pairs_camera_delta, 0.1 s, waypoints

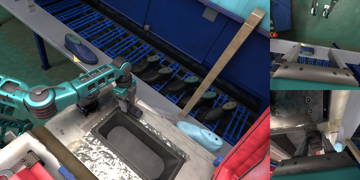R -32 67 857, 9 75 66, 58 -58 58, 47. L -482 -377 833, -17 60 78, -77 -58 27, 94. Camera 860, 18 -60 -78

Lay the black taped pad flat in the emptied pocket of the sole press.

R: position x=+14 y=+60 z=-43 rotation rx=+0.0 ry=+0.4 rz=+0.5 grip=-10 | L: position x=+0 y=+0 z=+0
